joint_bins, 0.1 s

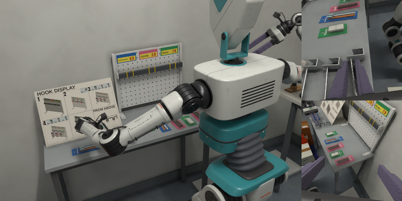R joints -37 70 95 125 -50 96 -15, 288 -336 397, 53 58 -63, 76 -65 3, 128. L joints 22 63 -27 70 -62 84 -105, 432 367 19, 7 -77 -64, -100 -3 -8, 16. Torso joints 304. Base. Camera -649 733 804, 80 -40 -45, -47 -88 -6

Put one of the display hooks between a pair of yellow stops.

128 128 128 128 128 128 128 255 129 128 128 128 128 128 128 1 128 128 128 128
